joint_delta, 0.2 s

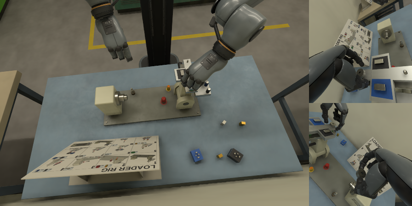R joints -35 138 34 116 -80 32 -142, 497 -170 321, 0 0 -100, 97 26 0, 9, tips 17 28 107, 25 63 109, 6 45 64, -14 43 56. L joints 66 58 -62 103 89 -52 -5, 610 64 276, 0 -4 -100, -49 87 -4, 22, tips 17 -20 124, 26 -73 125, 6 -44 75, -13 -40 67. Torso joints 689. Base. Camera 881 -75 752, -40 -1 -92, 10 99 -5

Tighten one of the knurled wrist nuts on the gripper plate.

R500500500500500500500491t501505498i500495497m500500500r500500500 L501495500487501500489499t500500500i500501499m500500499r500500500 B500500500
